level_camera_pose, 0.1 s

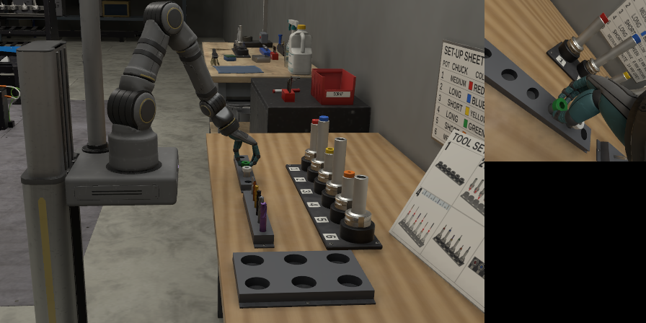R 22 565 1774, 0 100 0, 100 0 2, 21, tips 13 22 104, 20 56 105, 5 55 105. Base. Camera 616, 1 30 95, 100 -2 0
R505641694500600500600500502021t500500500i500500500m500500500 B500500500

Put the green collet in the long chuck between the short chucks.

R505641694500600500600500502006t501508498i499494499m500497499
